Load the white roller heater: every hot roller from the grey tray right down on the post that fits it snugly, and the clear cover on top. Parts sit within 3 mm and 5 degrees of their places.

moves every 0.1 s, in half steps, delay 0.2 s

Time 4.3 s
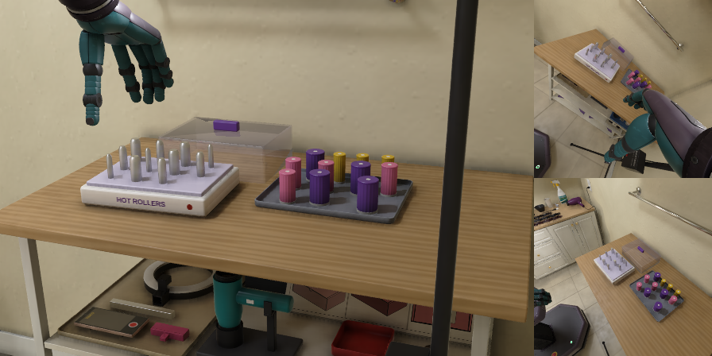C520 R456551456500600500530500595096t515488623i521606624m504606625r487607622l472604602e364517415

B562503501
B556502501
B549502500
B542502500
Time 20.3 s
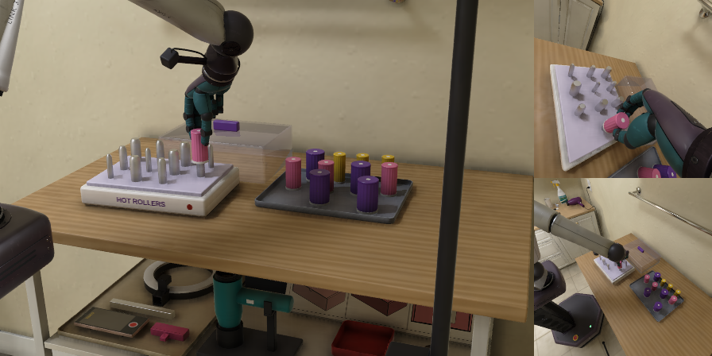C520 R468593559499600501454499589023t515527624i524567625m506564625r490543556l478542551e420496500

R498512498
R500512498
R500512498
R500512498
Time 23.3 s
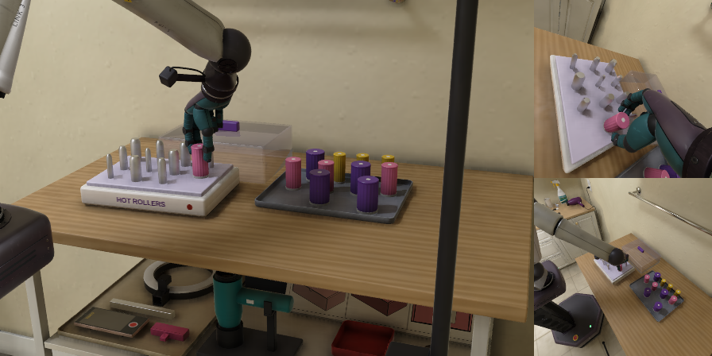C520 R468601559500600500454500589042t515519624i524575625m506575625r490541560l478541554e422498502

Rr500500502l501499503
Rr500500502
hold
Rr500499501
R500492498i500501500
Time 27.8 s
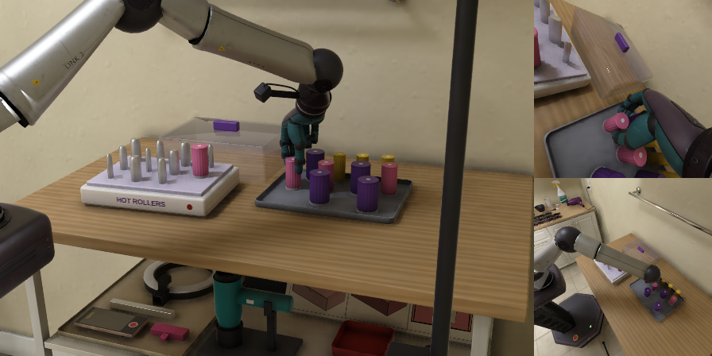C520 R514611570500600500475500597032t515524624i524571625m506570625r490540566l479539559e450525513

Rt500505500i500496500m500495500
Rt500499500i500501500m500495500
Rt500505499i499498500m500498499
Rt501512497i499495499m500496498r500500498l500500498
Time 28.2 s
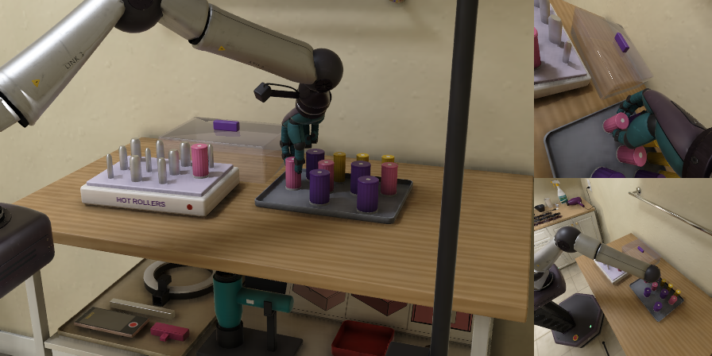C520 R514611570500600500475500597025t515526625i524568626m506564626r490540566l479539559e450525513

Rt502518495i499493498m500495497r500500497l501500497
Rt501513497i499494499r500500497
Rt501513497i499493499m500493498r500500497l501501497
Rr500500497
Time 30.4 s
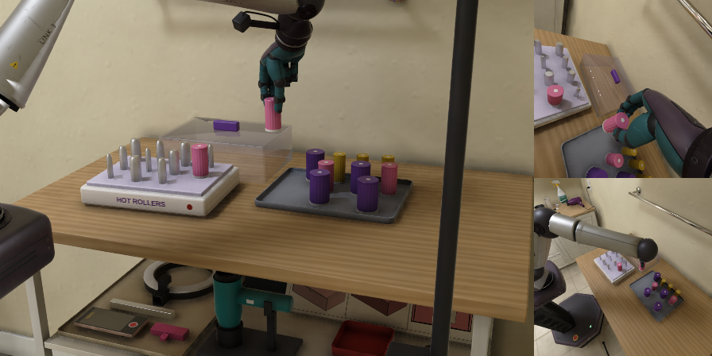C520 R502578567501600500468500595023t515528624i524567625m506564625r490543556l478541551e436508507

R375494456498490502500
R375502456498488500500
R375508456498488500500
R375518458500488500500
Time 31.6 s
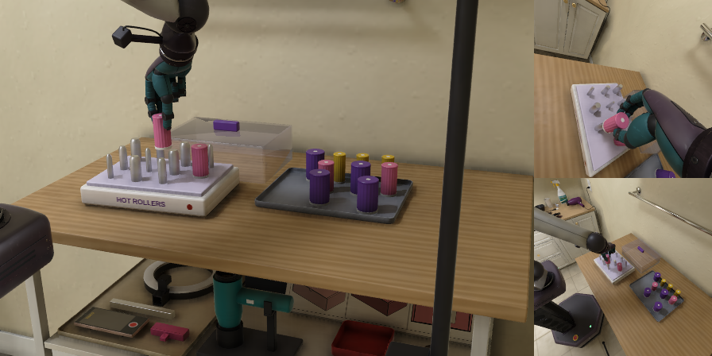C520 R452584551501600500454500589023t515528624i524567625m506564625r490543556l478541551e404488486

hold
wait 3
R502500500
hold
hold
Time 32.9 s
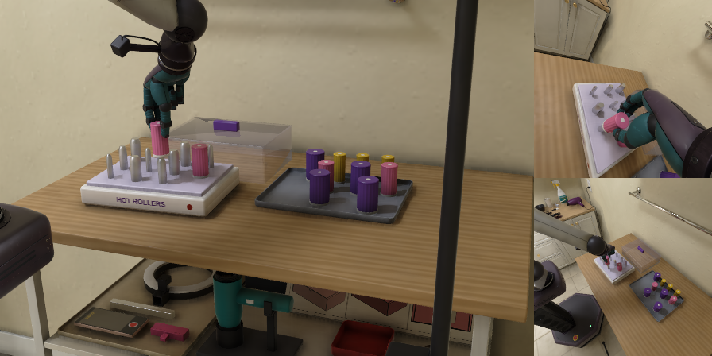C520 R451586551500600500454500589023t515528624i524567625m506564625r490543556l478541551e405488487

R500512500
R500514498
R500514498
R500514498
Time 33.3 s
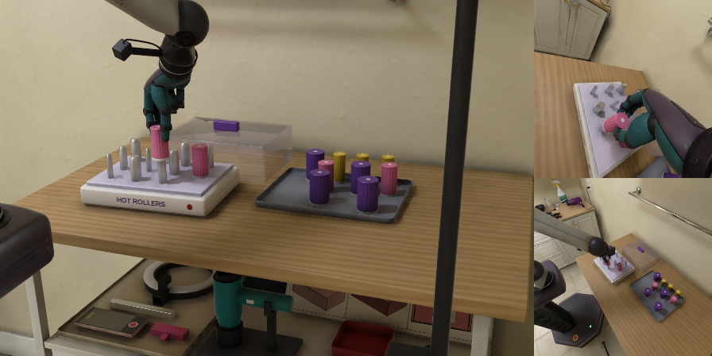C520 R451588551499600499454500589023t515528624i524567625m506564625r490543556l478541551e406489488

R500514498
R498514498
R498514498
R498514500
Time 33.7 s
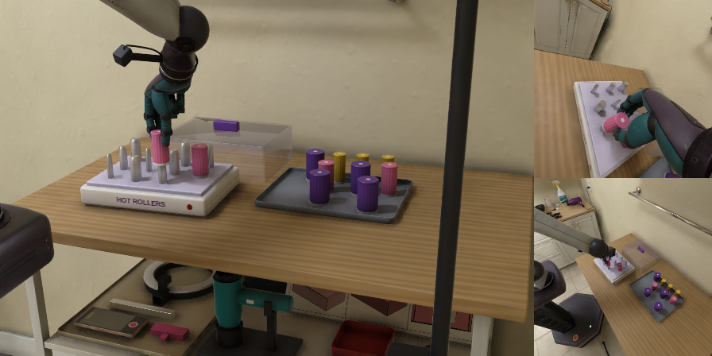C520 R451591551499600499454500589023t515528624i524567625m506564625r490543556l478541551e407489489

R498514500
R500514500
R500514498
R500514498
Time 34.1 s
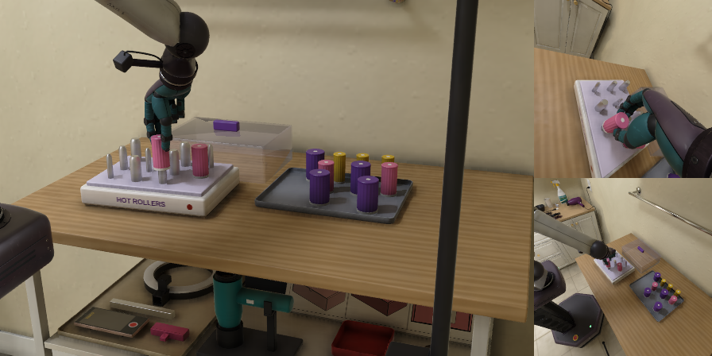C520 R451593551499600499454500589023t515528624i524567625m506564625r490543556l478541551e408490490

R500514498
R500514498
R500514498
R500514498
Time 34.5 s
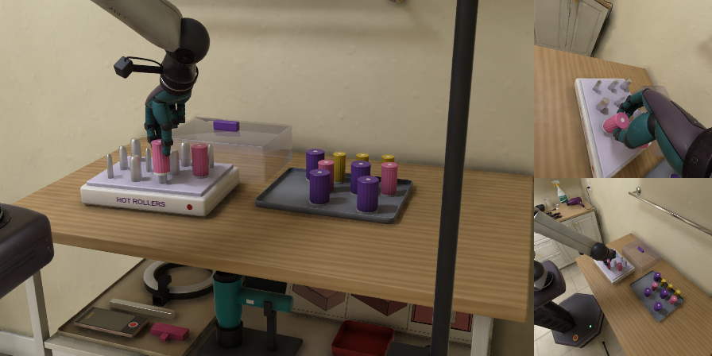C520 R451596551499600499454500589023t515528624i524567625m506564625r490543556l478541551e409490491

R498514498
R498514498
R498514498
R500514498e502504512
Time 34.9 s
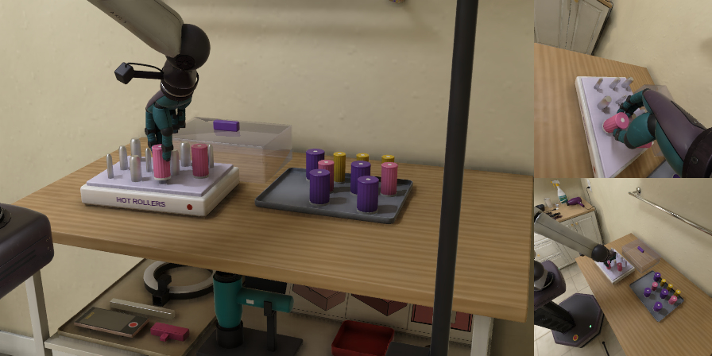C520 R451598551499600499454500589023t515528624i524567625m506564625r490543556l478541551e410491492

R500514498
R500516498
R498512498
R500498498
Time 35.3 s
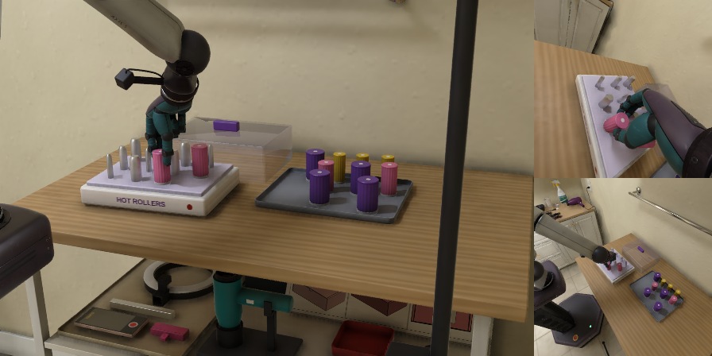C520 R451600551499600499454500589023t515528624i524567625m506563625r490543556l478541551e411491494

hold
hold
hold
hold
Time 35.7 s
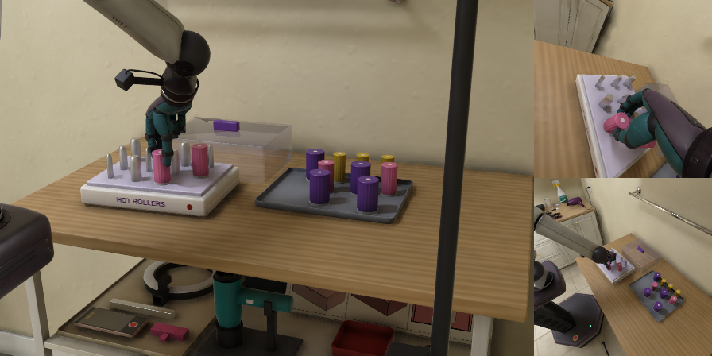C520 R451600551499600499454500589023t515528624i524567625m506563625r490543556l478541551e411491494

hold
Rt502513497i499494499m500494498
Rt501504499i500498499m500498499
Rt500499500i500501500m500501500
Rt500497500i500503500m500503500
Rt500495500i500505500m500507500r500500501
Rt500492500i500509500m500511500r500499502l501498503
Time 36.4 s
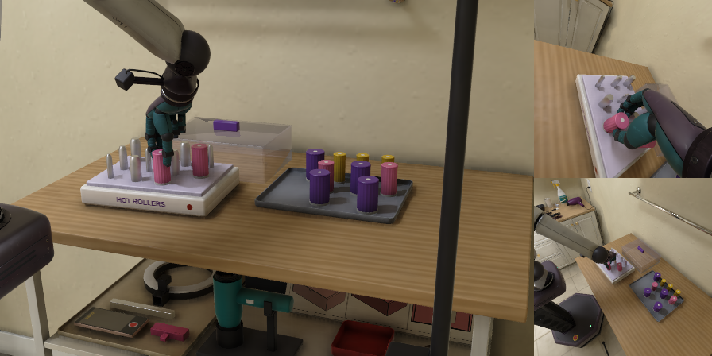C520 R451600551499600499454500589026t515526625i524568625m506565625r490543556l478541551e411491494

Rt500494500i500504500m500508500r500498506l501498505
Rt500497500r500499504l500499504
Rl500500502
Rr500500502l500500502
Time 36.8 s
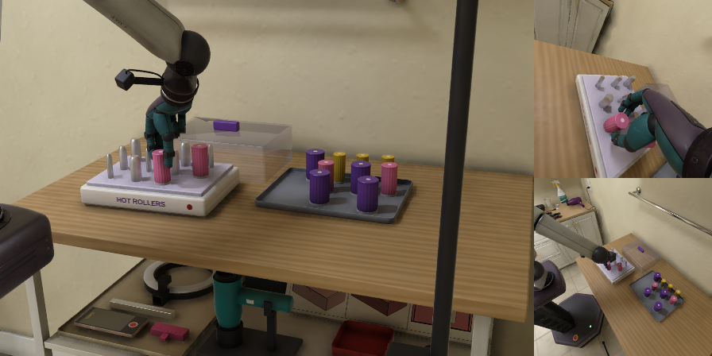C520 R451600551499600499454500589041t515519625i524575625m506575625r490541560l479539555e411491494

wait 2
R500484498t500497500i500503500m500503500r500500502l500500502
R500466500
R500440500i500503500r500500502
R508426498r500500502l501500501
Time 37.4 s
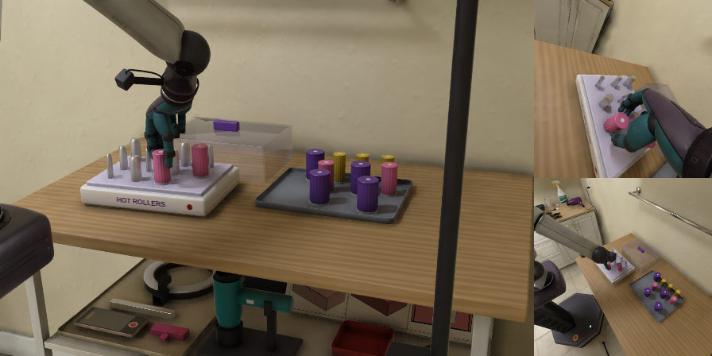C520 R451600551499600499454500589042t515518625i524575625m506576625r490541563l478539557e411491494

R538428496
R575442495500498500500r500499501
R607464495
R622480496500498500500
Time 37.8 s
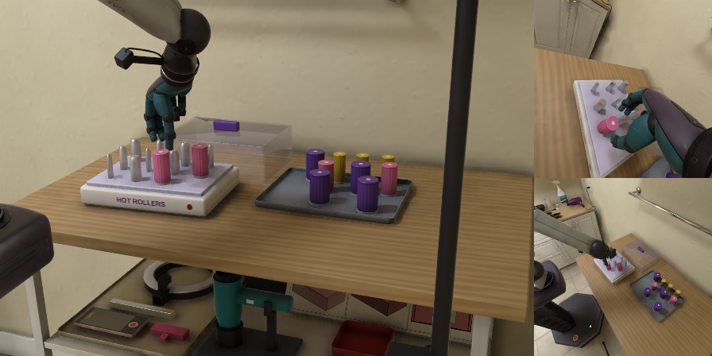C520 R452590551499600499454500589047t515516625i524578625m506578625r490541565l479539559e407489490

R626492497500498500500
R626498497
R626500497502496498500
R628504499
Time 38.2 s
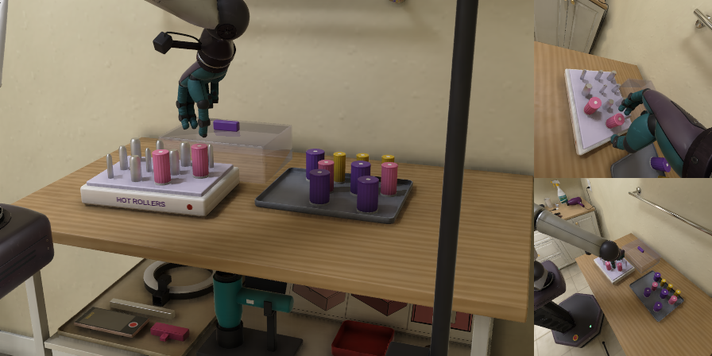C520 R470585551499600499453500588047t515516625i524578625m506578625r490540566l479539559e416493495

R626506499
R624510499
R622516500500498500500
R620522500e595588524
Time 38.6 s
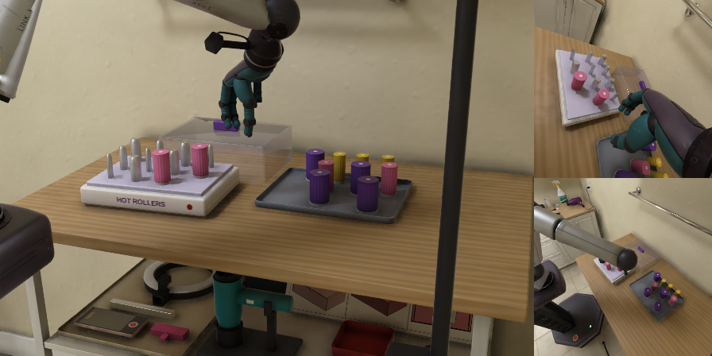C520 R490586551500600500451500587047t515516625i524578625m506578625r490540566l479539559e431502500

R616534499500496498500
R610544498
R593556497
R575562497
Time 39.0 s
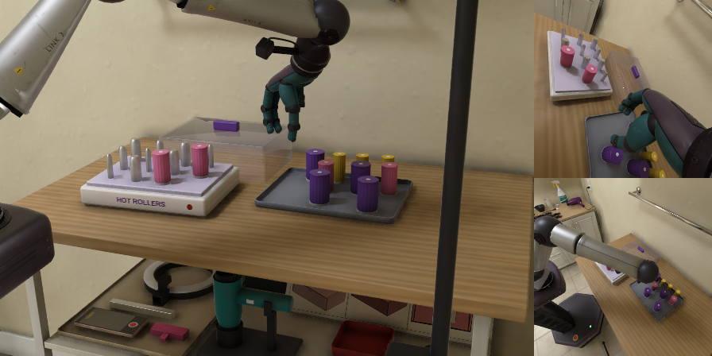C520 R510589551499600499450500587047t515516625i524578625m506578625r490540566l479539559e446515504

R551560498
R528552498
R512536498
hold
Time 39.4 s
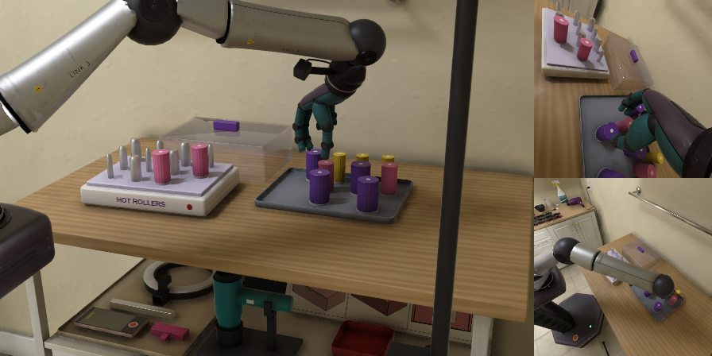C520 R524598550500600499449501586047t515516625i524578625m506578625r490540566l479539559e458530504

hold
hold
hold
hold
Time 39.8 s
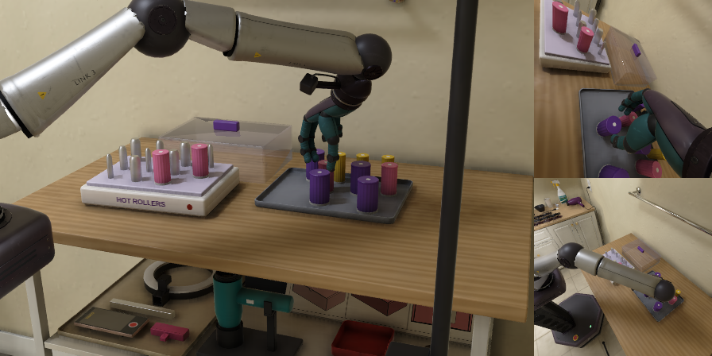C520 R525603550500600499449501586047t515516625i524578625m506578625r490540566l479539559e460533504

hold
R496496501
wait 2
R496514499
R497530496
R499544494
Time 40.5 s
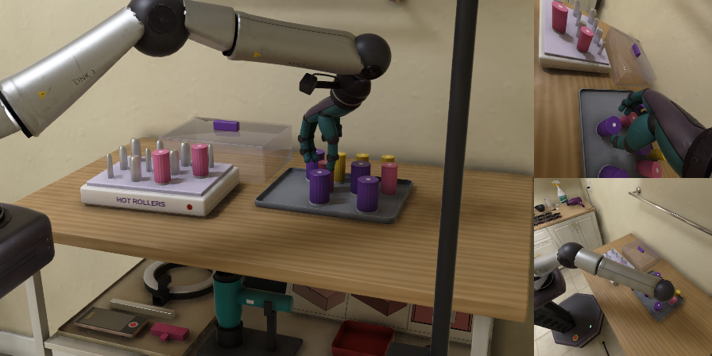C520 R525603550500600499449501586047t515516625i524578625m506578625r490540566l479539559e460533504

R501546494
R499534494
hold
R498506498
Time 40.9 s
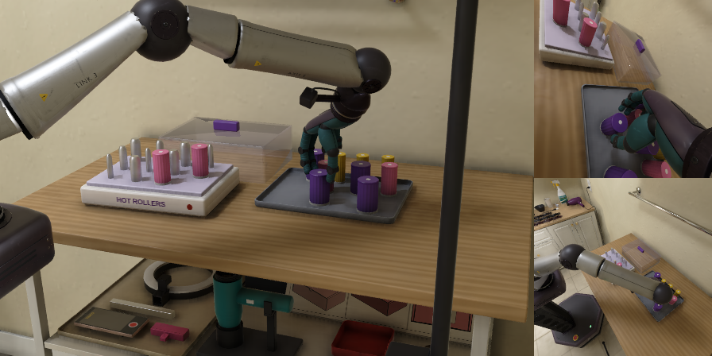C520 R525610550500600499449501586047t515516625i524578625m506578625r490540566l479539559e461535504

hold
hold
hold
Rt500505500i500495500m500495500
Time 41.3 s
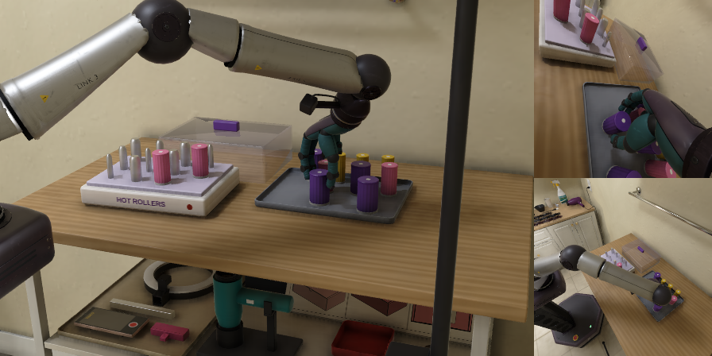C520 R525611550500600499449501586047t515516625i524578625m506578625r490540566l479539559e461536504

hold
Rt500505500i500495500m500495500
Rt500505500i500496500m500495500
Rt500505500i500496500m500495500
Rt500505500i500495500m500495500
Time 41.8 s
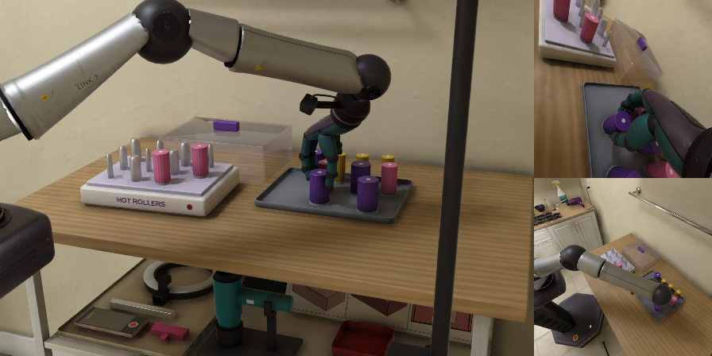C520 R525611550500600499449501586037t515521625i524573625m506573625r490540566l479539559e461536504

Rt500501500i499500500m500499500
Rt501508498i499497499m500497498r500500499
Rt501515497i499494499m500494498r500500497l500500497
Rt501516496i500493499m500493498
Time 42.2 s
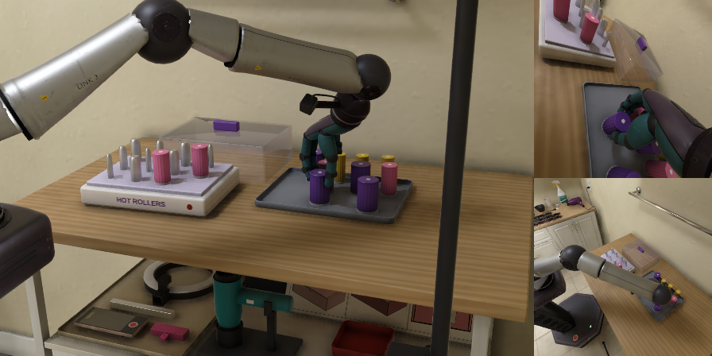C520 R525611550500600499449501586034t515522625i524571626m506569626r490540566l479539559e461536504

Rt501512497i500494499m500494498r500500497
Rr500500497l501501498
Rl501501498
Rr500500497l500501498
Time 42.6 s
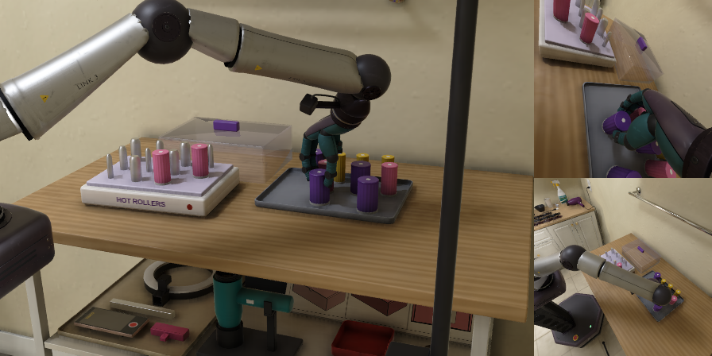C520 R525611550500600499449501586031t515524624i524571626m507569625r491540562l479539556e461536504

hold
Rr499500497l500500498
R498494498
R498482498r500501498l500501498
R496464499
R492440500
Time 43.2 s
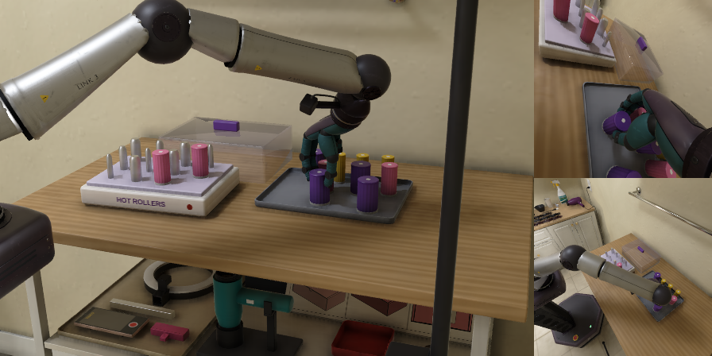C520 R525611550500600499449501586031t515524624i524571625m507569625r490540558l479541553e461536504

R486418503t502512498r499501499l500501499
R480400504
R473386508e467452500
R465384507m499495499r500502499e459444500
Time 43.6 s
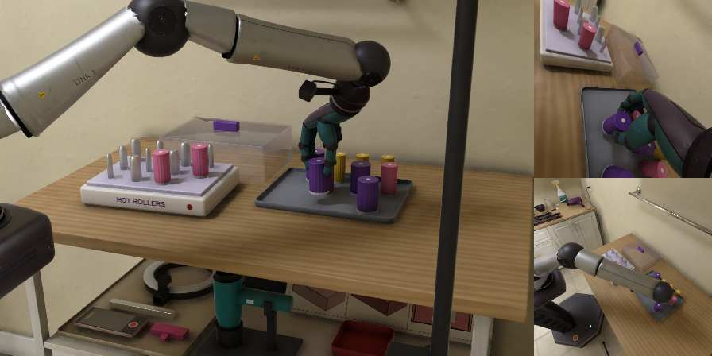C520 R525604550500600499450501586031t515524624i524571625m507569625r490541557l478542552e460532504

R453386510500502500500e451436502
R433398512e436424499
R413414515e422416497
R395434517500502502500e409412496
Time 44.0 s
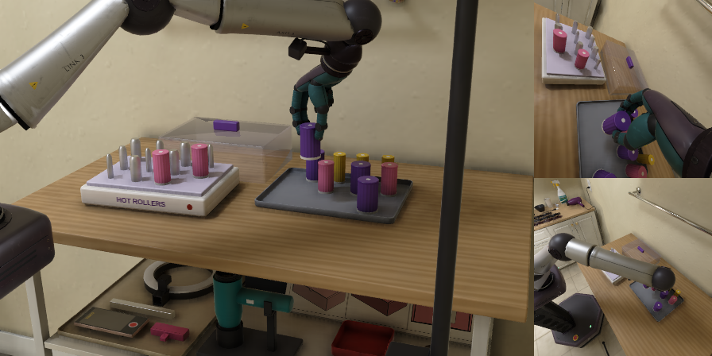C520 R520586551501600499450501586031t515524624i524571625m506569625r490543556l478542551e454523503

R385452517
R377470519500502500500
R373482519500502500500t501512497i499493498
R372492522t501513497i499492498m500495498
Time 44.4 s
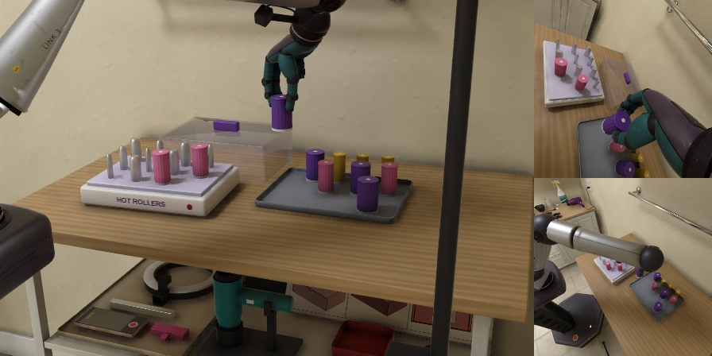C520 R506575554500600500451500587031t515524624i524571625m506569625r490543556l478542551e441510503

R374500521500502500500t501515496m500494497
R375508519500502500500t501517496i498491498m500493497
R375514517
R375522517500502500500t502513497i499492499m501495499
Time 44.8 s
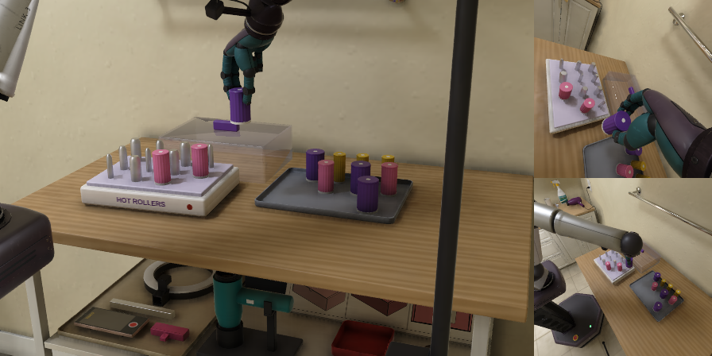C520 R486573558500600500452500588031t515524624i524571625m506568625r490543556l478542551e425499500

R379530516t502512498i499493499
R393540514500502502500t501511498m500496499
R410548510500502502500
R440550506
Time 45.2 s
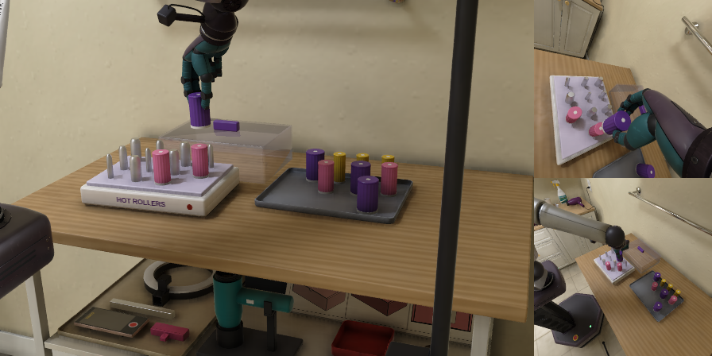C520 R467576561501600500453501588031t515524624i524571626m506569625r490543556l478542551e413492495

R464548503
R484534501
R494518499
hold
